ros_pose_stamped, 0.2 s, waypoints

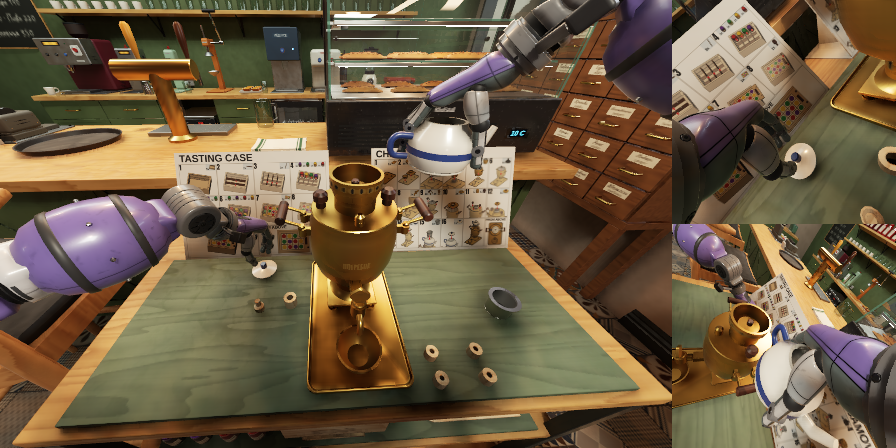R 535 -231 347, -1 0 -100, 70 71 -1, 96, tips 14 -10 123, 22 107 123, 4 105 126, -13 104 122. L 622 121 76, 0 0 -100, -89 46 0, 31, tips 15 -24 124, 23 -70 125, 6 -69 125, -10 -40 66. Base. Head -8 37. Camera 196 -12 478, 79 -11 -60, -14 -99 0
right_pose: {position: {x: 0.5351, y: -0.2310, z: 0.3474}, orientation: {x: -0.381, y: -0.924, z: 0.002, w: 0.002}}
right_gripper: {position: 0.0960}
right_thumb: {thumb_x: 0.0142, thumb_y: -0.0102, thumb_z: 0.1230}
right_index: {index_x: 0.0222, index_y: 0.1068, index_z: 0.1226}
right_middle: {middle_x: 0.0041, middle_y: 0.1046, middle_z: 0.1256}
right_ring: {ring_x: -0.0127, ring_y: 0.1037, ring_z: 0.1221}
left_pose: {position: {x: 0.6217, y: 0.1211, z: 0.0757}, orientation: {x: -0.518, y: 0.856, z: 0.002, w: 0.001}}
left_gripper: {position: 0.0309}
left_thumb: {thumb_x: 0.0150, thumb_y: -0.0240, thumb_z: 0.1243}
left_index: {index_x: 0.0235, index_y: -0.0703, index_z: 0.1249}
left_middle: {middle_x: 0.0061, middle_y: -0.0694, middle_z: 0.1249}
left_ring: {ring_x: -0.0103, ring_y: -0.0402, ring_z: 0.0657}
base: {forward: 0.0000, left: 0.0000, turn_left: 0.000}
head: {pan: -0.139, tilt: 0.647}

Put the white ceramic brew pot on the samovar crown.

right_pose: {position: {x: 0.5320, y: -0.1797, z: 0.3804}, orientation: {x: -0.381, y: -0.925, z: 0.001, w: 0.001}}
right_gripper: {position: 0.0858}
right_thumb: {thumb_x: 0.0142, thumb_y: 0.0288, thumb_z: 0.1250}
right_index: {index_x: 0.0207, index_y: 0.0810, index_z: 0.1275}
right_middle: {middle_x: 0.0046, middle_y: 0.0869, middle_z: 0.1263}
right_ring: {ring_x: -0.0112, ring_y: 0.0942, ring_z: 0.1238}
left_pose: {position: {x: 0.6213, y: 0.1216, z: 0.0761}, orientation: {x: -0.518, y: 0.856, z: 0.002, w: 0.001}}
left_gripper: {position: 0.0307}
left_thumb: {thumb_x: 0.0150, thumb_y: -0.0244, thumb_z: 0.1243}
left_middle: {middle_x: 0.0061, middle_y: -0.0697, middle_z: 0.1248}
left_ring: {ring_x: -0.0103, ring_y: -0.0402, ring_z: 0.0653}
